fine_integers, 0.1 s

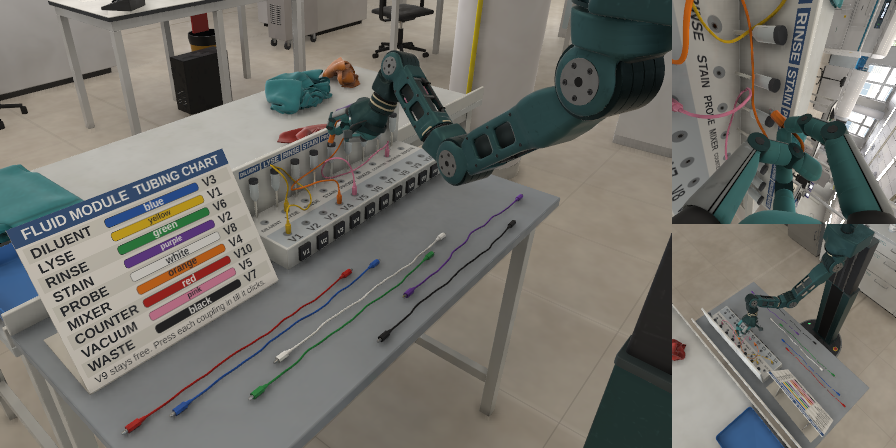R 701 -117 1086, 83 6 -56, 54 -33 77, 15, tips 0 30 105, 8 5 149, -8 4 149. Base. Camera -168 782 1625, 59 -60 -54, -72 -69 0
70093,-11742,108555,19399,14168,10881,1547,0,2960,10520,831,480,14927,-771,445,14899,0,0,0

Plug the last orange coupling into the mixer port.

69384,-16195,108045,17902,15413,10106,59,0,2951,10527,-191,-33,14308,281,-127,14248,1,0,1
